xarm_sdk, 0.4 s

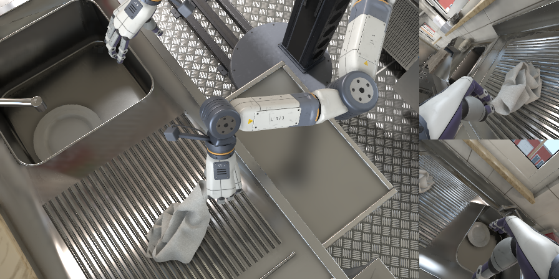R 649 20 1093, 0 0 -100, 100 0 0, 96, tips 15 -12 123, 21 106 124, 4 106 125, -13 107 122, -28 104 102. L 705 399 996, 1 2 -100, -54 -84 -3, 0, tips 16 -42 125, 22 -51 126, 5 -48 126, -12 -47 122, -28 -49 109. Camera 881 578 2056, -22 -26 -94, -80 60 2
right.set_servo_cartesian([648.9, 19.9, 1092.6, -180.0, 0.0, 90.0])
right.set_gripper_position(850)
right.move_thumb(14.9, -11.9, 123.1)
right.move_index(21.1, 105.6, 124.2)
right.move_middle(3.9, 106.2, 125.3)
right.move_ring(-12.6, 106.7, 121.6)
right.move_little(-28.1, 104.4, 102.2)
left.set_servo_cartesian([705.0, 399.1, 995.8, -178.5, 0.3, -32.4])
left.set_gripper_position(0)
left.move_thumb(15.5, -41.6, 124.6)
left.move_index(21.8, -51.2, 126.0)
left.move_middle(4.6, -48.2, 125.8)
left.move_ring(-12.4, -46.7, 122.0)
left.move_little(-27.7, -49.1, 109.4)

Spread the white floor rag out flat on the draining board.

right.set_servo_cartesian([649.0, 19.8, 1092.9, -180.0, 0.0, 89.9])
left.set_servo_cartesian([705.4, 396.1, 1054.7, -175.5, 0.0, -38.3])
left.move_thumb(21.1, -81.5, 100.8)
left.move_index(18.5, -26.8, 113.8)
left.move_middle(4.7, -36.0, 119.2)
left.move_ring(-12.4, -46.6, 122.0)
left.move_little(-27.9, -48.8, 108.7)
